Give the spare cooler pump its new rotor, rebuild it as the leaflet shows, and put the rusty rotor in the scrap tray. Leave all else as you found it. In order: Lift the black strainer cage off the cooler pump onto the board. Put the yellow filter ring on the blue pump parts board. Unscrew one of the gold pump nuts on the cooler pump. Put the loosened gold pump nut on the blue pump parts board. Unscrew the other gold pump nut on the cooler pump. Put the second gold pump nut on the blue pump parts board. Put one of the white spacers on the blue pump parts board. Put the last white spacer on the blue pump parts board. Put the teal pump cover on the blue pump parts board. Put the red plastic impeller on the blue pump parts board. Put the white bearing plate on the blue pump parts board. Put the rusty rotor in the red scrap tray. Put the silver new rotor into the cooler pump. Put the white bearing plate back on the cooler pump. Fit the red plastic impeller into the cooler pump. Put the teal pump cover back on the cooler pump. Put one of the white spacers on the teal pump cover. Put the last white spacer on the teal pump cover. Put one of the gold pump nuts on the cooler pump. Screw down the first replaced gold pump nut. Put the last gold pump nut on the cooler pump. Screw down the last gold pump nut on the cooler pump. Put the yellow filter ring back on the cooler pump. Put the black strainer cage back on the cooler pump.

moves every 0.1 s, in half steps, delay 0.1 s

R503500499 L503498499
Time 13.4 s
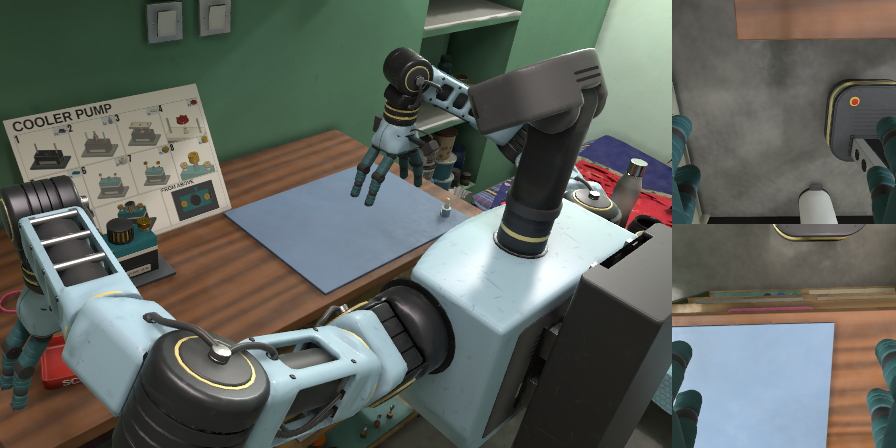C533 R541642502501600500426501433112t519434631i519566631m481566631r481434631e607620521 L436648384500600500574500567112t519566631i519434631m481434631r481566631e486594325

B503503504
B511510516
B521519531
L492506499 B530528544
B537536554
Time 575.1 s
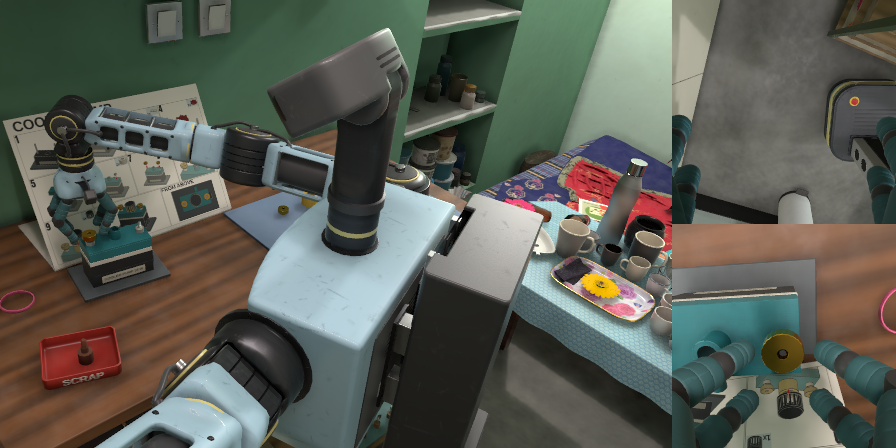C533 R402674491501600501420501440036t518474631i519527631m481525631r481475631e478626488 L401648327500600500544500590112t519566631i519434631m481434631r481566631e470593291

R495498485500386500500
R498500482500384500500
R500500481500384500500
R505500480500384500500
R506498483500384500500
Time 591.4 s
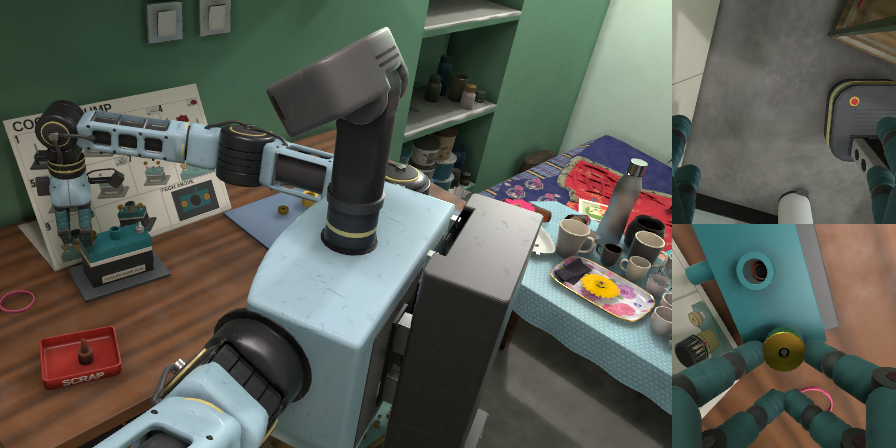C533 R400674486500600501528501404020t518482630i519518631m481506630r481494630e476624485 L401648327500600500544500590112t519566631i519434631m481434631r481566631e470593291

R505498510500558500500t500509497i500486495m500488494r500512494
R505498510500556500500t501510496i499484494m500486493r500514493
R507498511500558500500
R507498509500558500500
R507498509500558500500t500510497i499484494
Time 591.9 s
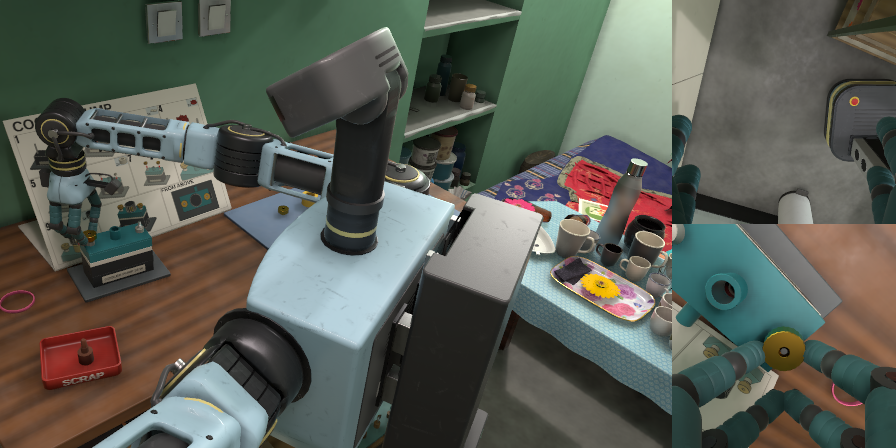C533 R399674488501600501488501401020t518482630i519518631m481506630r481494630e476624484 L401648327500600500544500590112t519566631i519434631m481434631r481566631e470593291

R510498508500556500500
R510498508502556501500
R512498508502558501500e506512508
R513498507499558502500
R513498507499558502500
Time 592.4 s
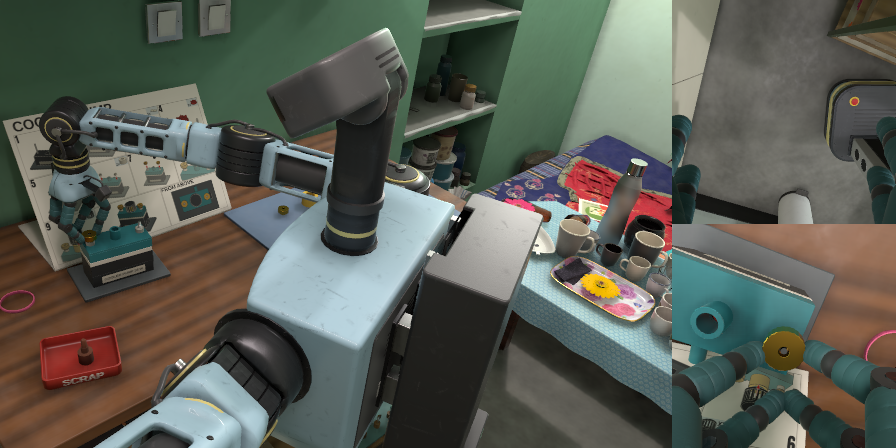C533 R400674491501600502442502419020t518482630i519518631m481506630r481494630e476624485 L401648327500600500544500590112t519566631i519434631m481434631r481566631e470593291

R513498505500558500500
R511498504500554500500
R512498502500546500500
R511498500500534500500
R507498498500520500500
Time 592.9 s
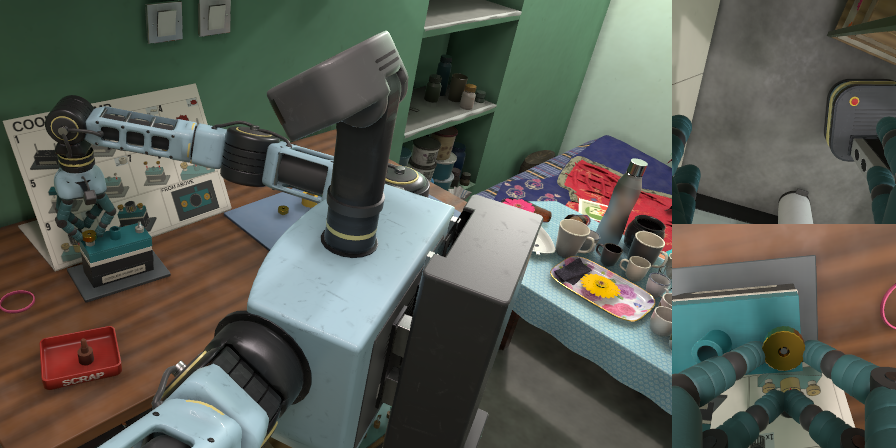C533 R402674492501600501414501449020t518482630i519518631m481506630r481494630e478626489 L401648327500600500544500590112t519566631i519434631m481434631r481566631e470594291

hold
R505498498
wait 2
R504498499500500500500
Ri499485494
Ri499485494
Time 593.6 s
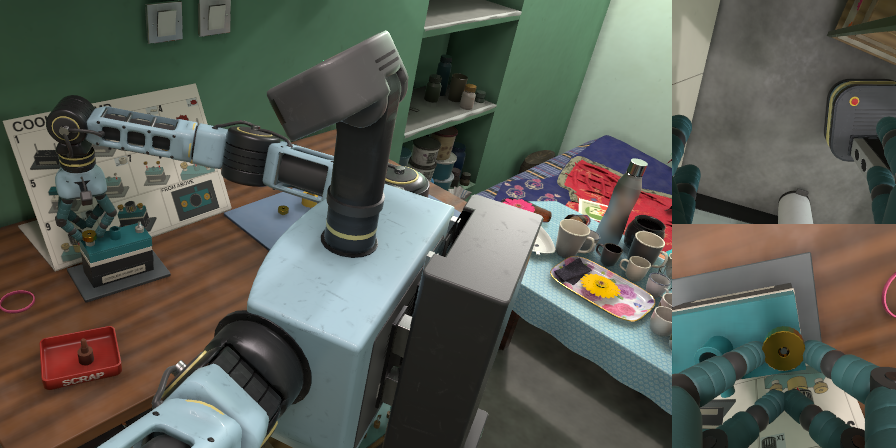C533 R402674492501600502411502455019t518482630i519518631m481506630r481494630e478626489 L401648327500600500544500590112t519566631i519434631m481434631r481566631e470594291

Ri499485494
Ri499485494
R504498499500500500500i499485494
Ri499485494
Ri499485494
Ri498485494
Rt500506498i499490497m500491496r500509496
R504498499499498502500t500502499i500498499m500498499r500502499
R503498497t500498500i500502500m500502500r500498500
R503500499497498501500t500497500i500504500m500504500r500496500
Rt500494500i500506500m500509500r500491500
